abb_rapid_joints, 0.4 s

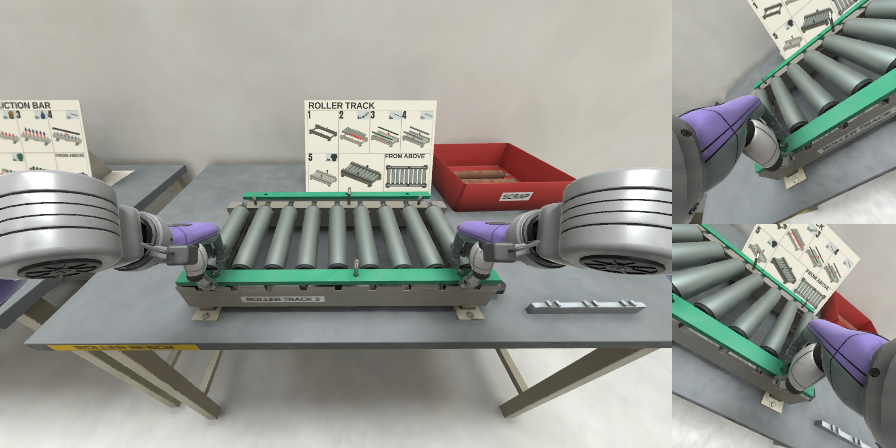R joints 138 73 -102 140 59 -74 72, 448 -214 897, 0 0 -100, 100 1 0, 10, tips 16 30 124, 15 65 125, 7 45 62, -11 43 55. L joints 121 71 -84 141 57 -81 72, 445 206 897, 0 0 -100, -100 -1 0, 10, tips 15 -30 124, 16 -66 125, 7 -45 63, -10 -43 56. Torso joints 314. Base. Head 0 39. Camera 202 0 1206, 78 0 -63, 0 -100 0
T_ROB_R: MoveAbsJ [138.0,72.8,-102.4,139.8,58.8,-73.9,71.9], vmax, fine, tool0;
T_ROB_R: g_MoveTo 10.1;
T_ROB_R: Set_thumb [15.5,30.0,124.5];
T_ROB_R: Set_index [15.2,65.3,125.2];
T_ROB_R: Set_middle [6.9,45.0,62.3];
T_ROB_R: Set_ring [-10.8,43.4,55.5];
T_ROB_L: MoveAbsJ [120.8,71.4,-83.6,140.9,57.1,-80.5,71.8], vmax, fine, tool0;
T_ROB_L: g_MoveTo 9.9;
T_ROB_L: Set_thumb [15.5,-30.1,123.8];
T_ROB_L: Set_index [15.7,-65.5,124.8];
T_ROB_L: Set_middle [6.8,-44.5,63.1];
T_ROB_L: Set_ring [-10.2,-43.4,56.1];
Set_torso [313.9];
Set_base [0.0,0.0,0.0];
Set_head [0.0,38.9];

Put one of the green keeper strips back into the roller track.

T_ROB_R: MoveAbsJ [137.0,72.7,-102.8,139.7,57.5,-73.4,72.4], vmax, fine, tool0;
T_ROB_R: g_MoveTo 0.0;
T_ROB_R: Set_thumb [17.0,46.3,119.5];
T_ROB_R: Set_index [17.9,47.7,119.5];
T_ROB_R: Set_middle [6.8,45.0,62.2];
T_ROB_R: Set_ring [-10.8,43.4,55.4];
T_ROB_L: MoveAbsJ [119.8,71.4,-84.1,140.9,55.8,-80.0,72.1], vmax, fine, tool0;
T_ROB_L: g_MoveTo 0.0;
T_ROB_L: Set_thumb [16.5,-45.0,119.1];
T_ROB_L: Set_index [17.3,-50.2,120.1];
T_ROB_L: Set_middle [6.8,-44.6,63.0];
T_ROB_L: Set_ring [-10.2,-43.5,56.1];
Set_base [0.1,-0.1,0.0];
